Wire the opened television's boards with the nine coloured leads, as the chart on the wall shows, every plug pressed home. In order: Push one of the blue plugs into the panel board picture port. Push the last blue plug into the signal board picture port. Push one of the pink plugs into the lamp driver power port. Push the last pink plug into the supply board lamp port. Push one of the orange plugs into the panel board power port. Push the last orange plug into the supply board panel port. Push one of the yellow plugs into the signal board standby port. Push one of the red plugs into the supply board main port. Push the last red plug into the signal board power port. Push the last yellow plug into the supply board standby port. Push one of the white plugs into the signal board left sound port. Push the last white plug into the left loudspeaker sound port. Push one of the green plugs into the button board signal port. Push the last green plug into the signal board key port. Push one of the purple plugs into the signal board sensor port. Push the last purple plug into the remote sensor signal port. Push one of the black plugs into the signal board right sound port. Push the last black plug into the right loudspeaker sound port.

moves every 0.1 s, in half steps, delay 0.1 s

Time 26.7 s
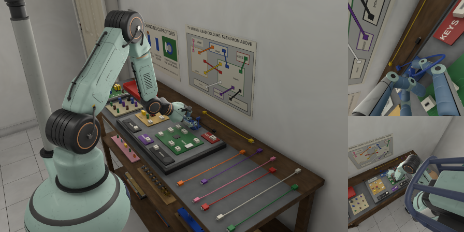C528 R508664549568558544451581468034t500529602i520512646m480511646e454544499

R500502500498472501500
R498502501498484501500
R498500501500494500500
hold
hold
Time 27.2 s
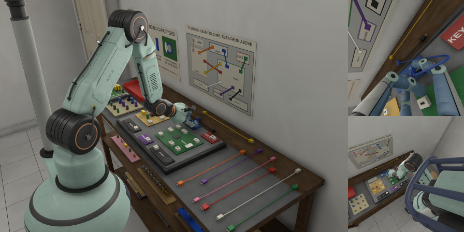C528 R507664550560559554457581460034t500529603i520512646m480511646e458543496

hold
R496502498500502500500
R493504497500504500500
R492506499500506500500
R493504500500506500500
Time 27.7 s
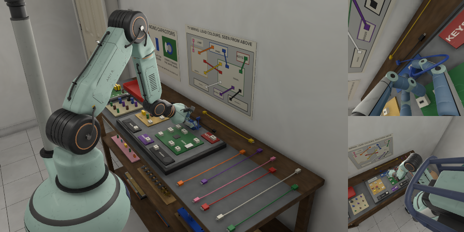C528 R506664549561559553456581461034t500529602i520512646m480511646e457543496

R496502501
hold
hold
hold
hold
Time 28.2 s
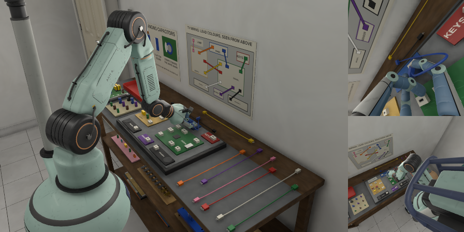C528 R506665549562559551455581462034t500529602i520512646m480511646e456544498

hold
R500500503
hold
hold
hold
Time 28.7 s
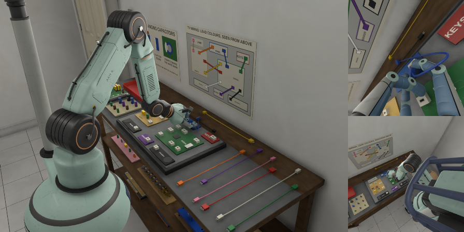C528 R505665550562559551455581462034t500529603i520512646m480511646e456544498

hold
R503498498509508509500
R506496498518516514500
R506496498521518515500
R506498498519518516500
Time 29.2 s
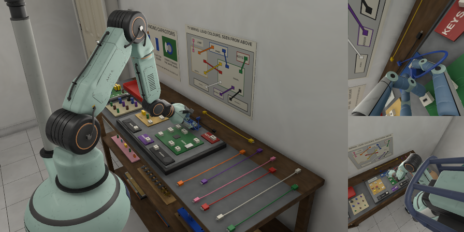C528 R506665550562559551448580470034t500529602i520512646m480511646e457544497

R504498499513512511500
hold
hold
hold
R497502500491492491500
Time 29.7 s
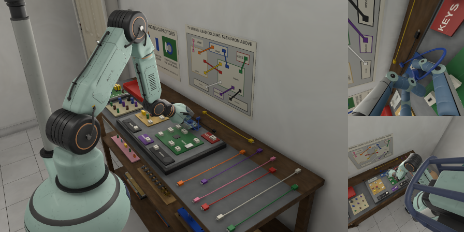C528 R507664549562559552441579483034t500529602i520512646m480511646e457543497

R494502499484484485500
R494502499483482483500
R494502499484482485500
R494504499484482482500
R494504499484482482500
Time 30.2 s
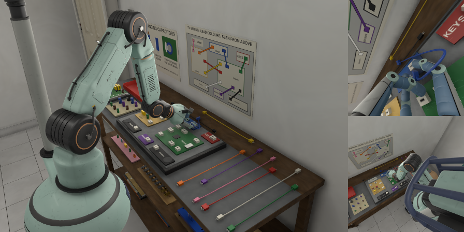C528 R506665549563557553456582464034t500529602i520512646m480511646e457544497

R493504500483482483500
R494502499484484485500
R497500500491490491500
R499500498498496497500
hold
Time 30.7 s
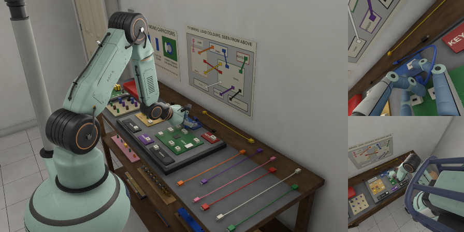C528 R504665549563556554472581449034t500529603i520512646m480511646e457545499

R500502500
hold
hold
hold
hold
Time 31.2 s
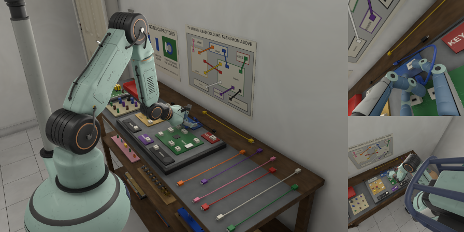C528 R504665549563556554472581449034t500529602i520512646m480511646e457545499

hold
hold
R497496500495502511500
R495494496492504523500
R494492495490506530500
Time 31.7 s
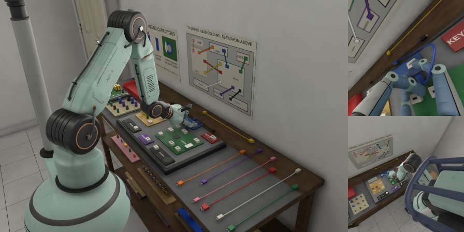C528 R504665549560560552467579448034t500529602i520512646m480511646e457544498

R492492496489508535500
R493492497489508535500
R495492496489506535500
R496492498490506537500
R498492497488506538500
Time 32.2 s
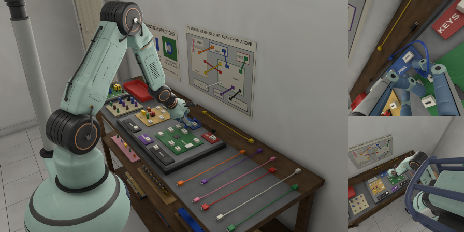C528 R502664547541581542441558444034t500529603i520512646m480511646e455535489

R498494497488506538500
R496492495489506535500
R495490494490504530500
R497490492491502521500
R498494494495500511500
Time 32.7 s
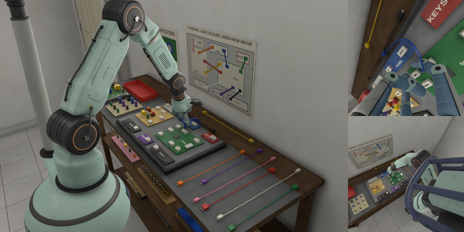C528 R500662546515594531424531443034t500529603i520512646m480511646e457534485

hold
hold
hold
hold
R508484497502502499500
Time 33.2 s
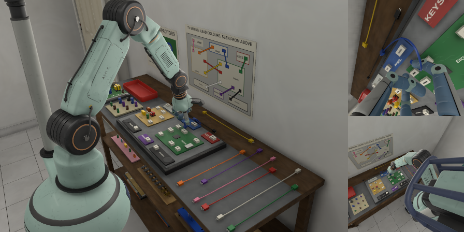C528 R500661545512595530423528443034t500529602i520512646m480511646e458534485

R519466492503500498500
R533462484499482496500
R545466480494464495500
R549476482492456496500
R547486483492454496500
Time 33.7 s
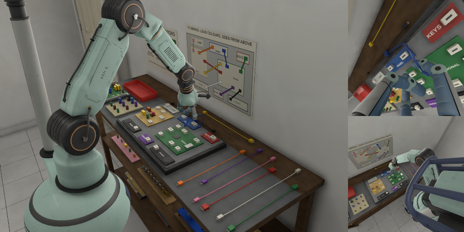C528 R508653542510595531435530430034t500529602i520512646m480511646e458531480

R547494486493452497500
R543496488494452499500
R540500491494452499500
R540502493497452500500
R541506495500452500500
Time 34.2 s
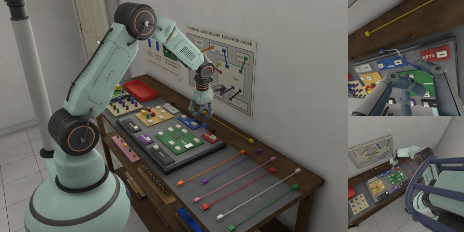C528 R519652538498596527474526407034t500529603i520512646m480511646e467536479

R541510495502454499500
R541512495502454499500
R544516496503452500500
R546522499504454499500
R546528499504456499500
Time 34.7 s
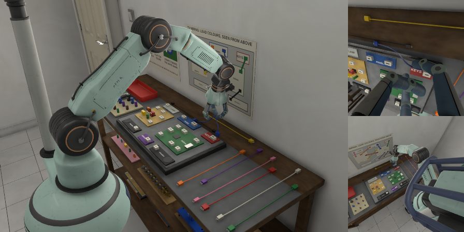C528 R531655537486596525518527405034t500529602i520512646m480511646e477547480

R538528502504470499500
R530524503504486499500
R516514501
hold
hold
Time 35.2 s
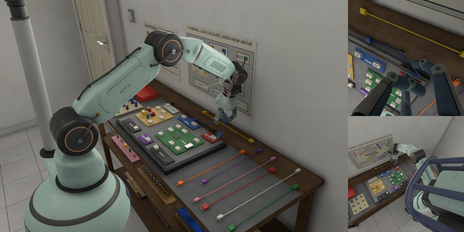C528 R538661537481595524536530411034t500529602i520512646m480511646e485559482

hold
Ri494496501m507497501
Ri488493495m513493495
Ri487493495m513493494
Ri487493493m514492493
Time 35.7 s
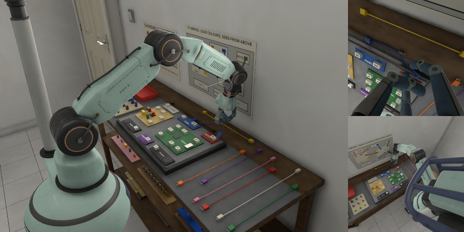C528 R538661537482595525535530411023t500529603i513507645m487507645e485559482

Ri489494495m511494494
Ri490494495m511494495
Ri489495495m511495494
Rt500499498i488496494
Rt500499497m511497494
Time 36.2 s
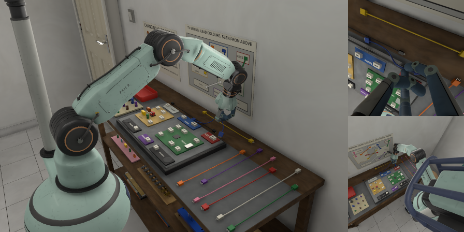C528 R538661537482595525535530411013t500529603i508500642m494500642e485559482

hold
hold
hold
Rt500500501
hold
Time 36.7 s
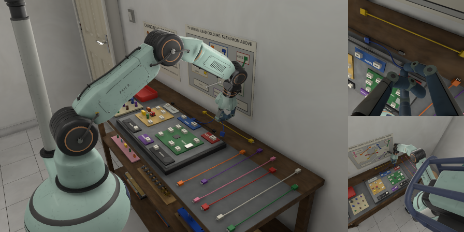C528 R538661537482595525535530411012t500528600i507499642m493499642e485559482

Rt500500502
R498494504t500501502
R491474511503498498500
R482452520505498496500t500500498
R475436530508500497500
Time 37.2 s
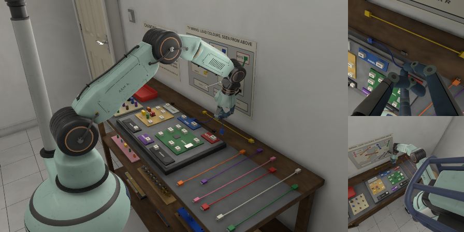C528 R538658538482595526536530412012t500528602i507499642m493499642e484557481

R469430540511502495500
R462428547512502496500
R458432555513500498500
R459434562513498498500t500500501
R457438566513496498500
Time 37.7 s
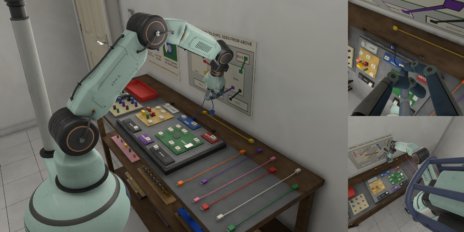C528 R527638552487592536537539416012t500528600i507499642m493499642e474545481

R455444567512494496500t500500502
R462448567513492493500t500500502
R478450565511490492500
R497454564510492490500t500500498
R516474550509496491500
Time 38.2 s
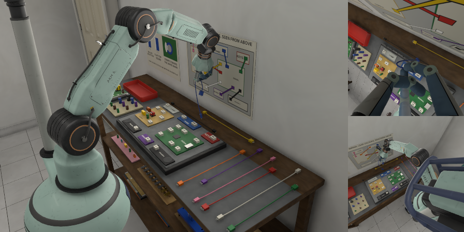C528 R518622571489589545545545423012t500528602i507499642m494499641e466540485

R527490530508500494500
R518498514
hold
Rt500500501
hold
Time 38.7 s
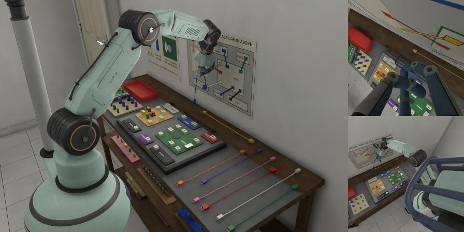C528 R522620577492587549548546425012t500528600i507499642m494499641e467543488

Rt500500502
Rt500500502
hold
Rt500500498
hold
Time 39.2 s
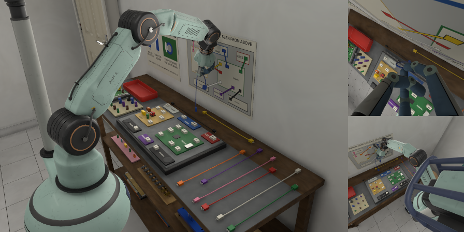C528 R522620577492587549547546425012t500528602i507499642m494499641e467543487

hold
hold
hold
Rt500500501
hold
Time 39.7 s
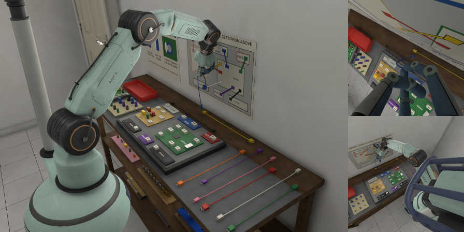C528 R522620577492587549547546425012t500528600i507499642m494499641e467543487

Rt500500502
Rt500500502
hold
Rt500500498
hold
